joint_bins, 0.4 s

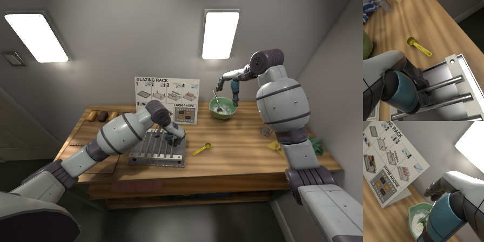R joints 50 22 -23 99 43 -91 -3, 741 -121 281, 0 0 -100, 82 57 0, 119, tips 21 -14 152, 30 130 154, 6 130 155. L joints 35 38 -41 111 54 -83 -26, 542 144 64, -2 28 -96, -32 91 27, 0, tips 22 -54 151, 34 -65 153, 9 -63 152. Torso joints 566. Base. Camera 110 13 726, 67 12 -73, 17 -99 0

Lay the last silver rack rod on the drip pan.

128 128 128 128 128 128 128 255 128 128 128 128 128 128 128 128 128 126 128 127 128 125 130 129 0 128 128 128 128 128 128 128 128 128 128 128 128 128
